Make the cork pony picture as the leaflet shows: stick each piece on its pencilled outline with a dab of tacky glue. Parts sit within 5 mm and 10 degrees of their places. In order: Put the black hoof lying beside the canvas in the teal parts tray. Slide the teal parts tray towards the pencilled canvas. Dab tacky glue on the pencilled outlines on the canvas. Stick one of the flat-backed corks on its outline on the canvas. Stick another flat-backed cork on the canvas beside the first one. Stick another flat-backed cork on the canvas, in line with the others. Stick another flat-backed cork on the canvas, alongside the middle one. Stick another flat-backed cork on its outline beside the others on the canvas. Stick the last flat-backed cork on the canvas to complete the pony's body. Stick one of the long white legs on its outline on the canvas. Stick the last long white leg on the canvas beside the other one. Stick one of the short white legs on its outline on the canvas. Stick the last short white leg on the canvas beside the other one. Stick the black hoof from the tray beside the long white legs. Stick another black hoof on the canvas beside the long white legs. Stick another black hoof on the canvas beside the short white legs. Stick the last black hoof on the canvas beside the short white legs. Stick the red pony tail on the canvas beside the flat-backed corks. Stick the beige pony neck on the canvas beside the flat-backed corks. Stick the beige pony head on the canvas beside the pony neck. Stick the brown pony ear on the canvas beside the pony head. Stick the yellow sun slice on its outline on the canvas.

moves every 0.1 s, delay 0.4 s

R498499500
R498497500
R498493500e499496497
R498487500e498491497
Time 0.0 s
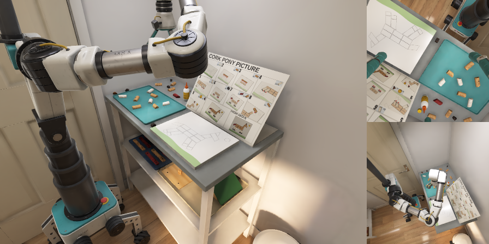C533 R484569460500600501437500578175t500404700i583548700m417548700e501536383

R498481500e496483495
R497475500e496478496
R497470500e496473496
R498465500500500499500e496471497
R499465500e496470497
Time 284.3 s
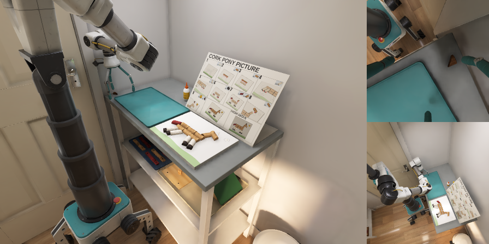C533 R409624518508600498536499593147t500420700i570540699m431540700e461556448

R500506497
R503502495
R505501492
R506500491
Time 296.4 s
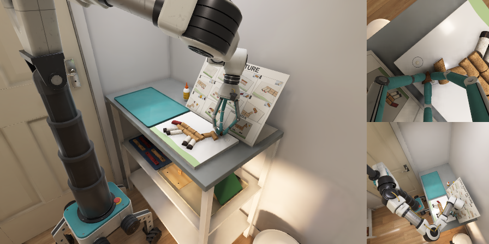C533 R540626422489598481416501555011t500488699i512506700m491505698e511517361

Rt500498500i502501500m498501501
Rt500498500m498501501
Rt500498500
hold
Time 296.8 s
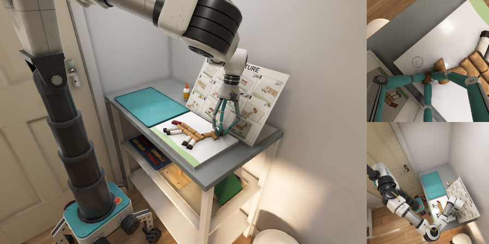C533 R540626423489598482416500554015t500486699i513507700m489506698e511517361

hold
R498492500m499501500
R498485500
R498482500
R498484500
hold
R499494500m500500501
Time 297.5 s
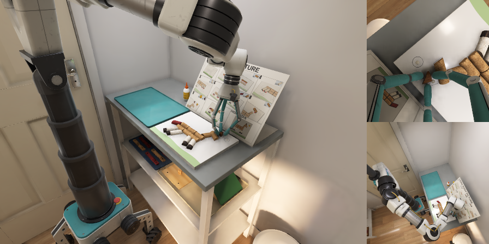C533 R540626423489598482416501554021t500483699i515508700m486508699e511517360

hold
hold
hold
R504498495506497497500t500502501i497498500m503498500
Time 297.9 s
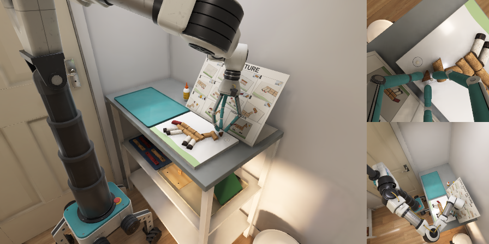C533 R540622423489598482416501554021t500483699i515508700m485508699e511516359

R509498491511494494500t500504501i495497500m505497500
R514499486516491492500t500505500i495497500m505497500
R514502485517490491500t500507500i495497500m505497500
R510510489513492493500t500510497i489494496m510494496
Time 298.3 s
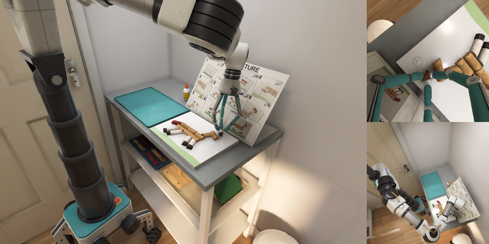C533 R541621423489598482416500554020t500483700i514508700m486508700e511515359

R504516495t500502500i498499500m502499500
R496515500t500499500
R492510504
R490504504
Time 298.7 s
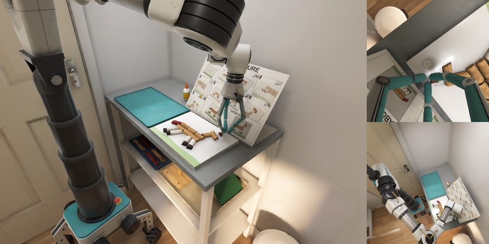C533 R545622420498600497412499547005t500491700i508504700m492504700e509511350

R490500504
R490499504
R490499504
R490499504
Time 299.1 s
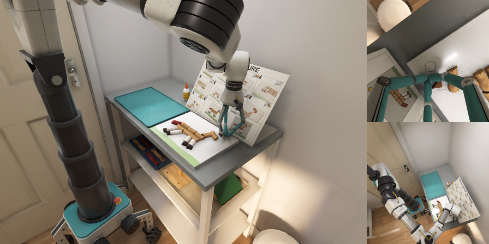C533 R545627420500600501410500544003t500492699i507504700m493504700e507512347

R491499503
R493498503
R495498502
hold
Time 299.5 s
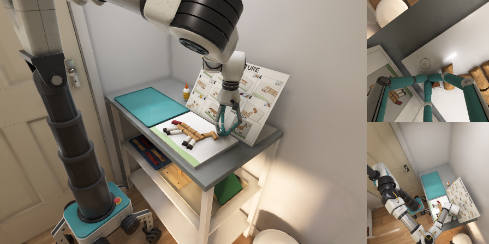C533 R542627421500600501410500544003t500492699i507504700m493504700e507512347

R498498500
R501496498
R504493496
R507488494
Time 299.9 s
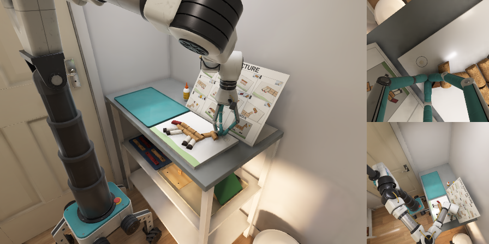C533 R541627422500600501410500544003t500492699i507504700m493504700e507512347

R508484491
R507485487
R506488484
R503492486
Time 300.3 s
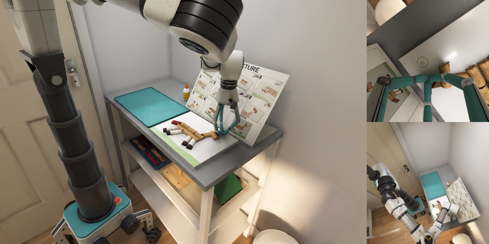C533 R542626421500600501410500544003t500492699i507504700m493504700e507512347

hold
hold
hold
R499499500
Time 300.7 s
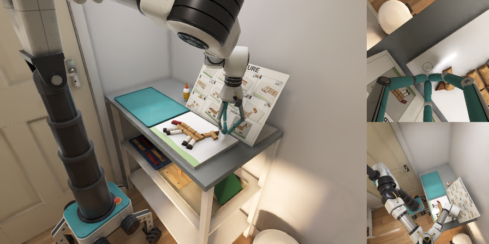C533 R544622417500600501410500544003t500492699i507504700m493504700e506509344

hold
R498498502
R495497507
R490494515
R484492526
R477488540
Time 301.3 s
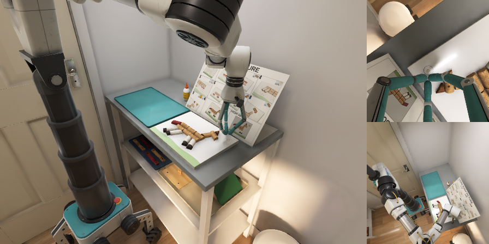C533 R545621416500600501410500544003t500492699i507504700m493504700e506508343

R471485554500501500500e510512526
R465482565500502500500e513515536
R460480573500503500500
R457478577500503500500
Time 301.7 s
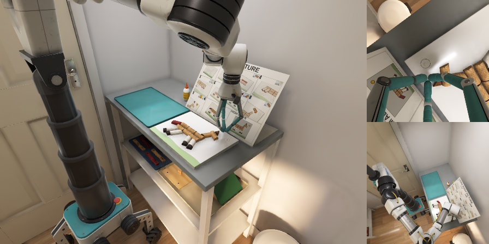C533 R542620421500600501410499544003t500492699i507504700m493504700e507509344

R456477579500503500500
R456476579500504500500
R456478579500504500500
R456477579500504500500e505515570
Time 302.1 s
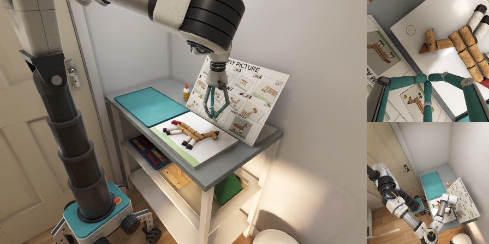C533 R530614444500600501411499546003t500492699i507504700m493504700e511515358

R456477580500504500500e502511573
R457476580500504500500
R457477580500504500500
R460481579
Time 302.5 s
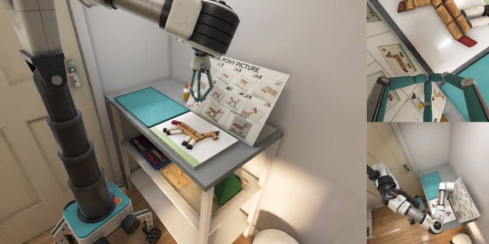C533 R518608466500600501413499550003t500492699i507504700m493504700e513520373

R466486577500503500500
R477496571500503499500
R491508563501503499500
R508523552501503499500
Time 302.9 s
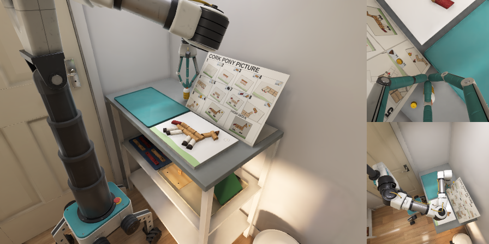C533 R503601494500600500416499554003t500492699i507504700m493504700e512524404

R526537542501503500500
R537546533
R541548526501502499500
R538545519
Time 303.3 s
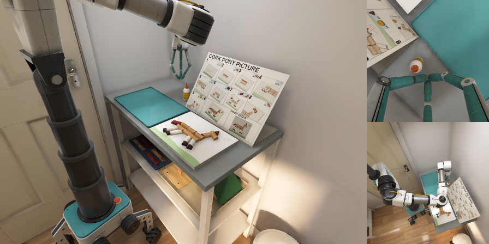C533 R499602516500600500417500556003t500492699i507504700m493504700e505526425

R530539514
R521532509
R511523505501500499500
R505515501
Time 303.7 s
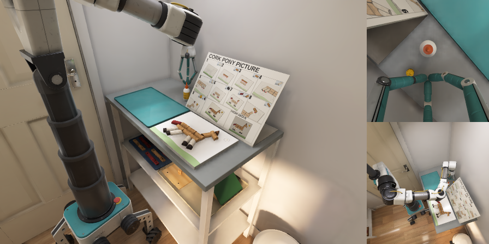C533 R509615525499600500419499558003t500492699i507504700m493504700e500528434

hold
hold
hold
hold
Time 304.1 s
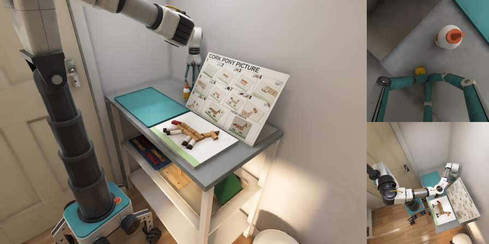C533 R516625528500600500419499558003t500492699i507504700m493504700e494531441

Rt500486500i499500500m501499500
hold
Rt500485501
Rt500483501
Rt500483500
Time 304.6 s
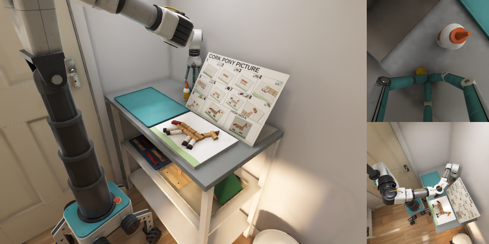C533 R516627528500600501419500558003t500491699i507504700m493504700e493532441

Rt500487500
hold
Rt500498500
hold
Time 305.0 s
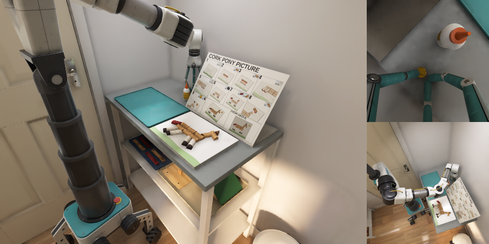C533 R516627528500600501419500558018t500467700i506504700m494503700e493532441

hold
R498507500t500506500i496498500m504498500
R498514500
R498516500t500506499
R498512500t500506499
R498507500t500505500i497499499
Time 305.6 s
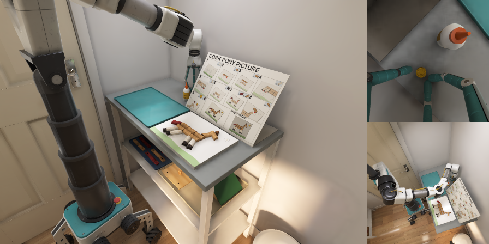C533 R516627528500600501419500558024t500458700i506504700m494503700e493532441

Rt500504500
Rt500504500
Rt500503500i494498498m506498498
Rt500506498i488495495m511495495
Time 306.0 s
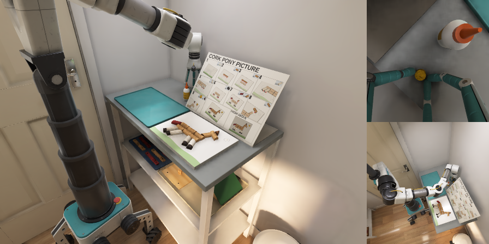C533 R516631528500600501419500558017t500466699i505502700m495502700e491533443

Rt500510497i483492492m516492492
Rt500510497m516492493
hold
hold
R498497498t500507499i487494495m513494495
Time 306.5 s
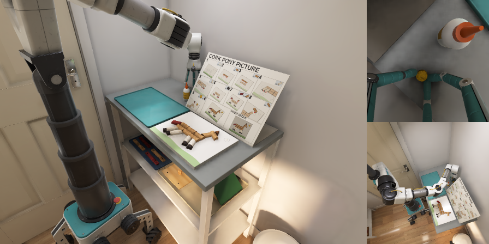C533 R516631528500600501419499558013t500470699i505501700m496501700e490534443

R497490498t500505499i489495496m511495496e506494497
R493477496i490496497m510496497e514490490
R488463494500501500500t500502500i493497498m507498498
R477449490500502500500
R468438485500503500500
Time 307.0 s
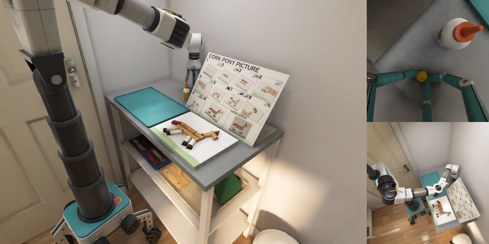C533 R516631528500600501419500558012t500471699i505501699m496500700e490534443

R460431481500505500500
R457429477500507500500
R461434471499508501500e522483472
R468443465499508501500i493497497
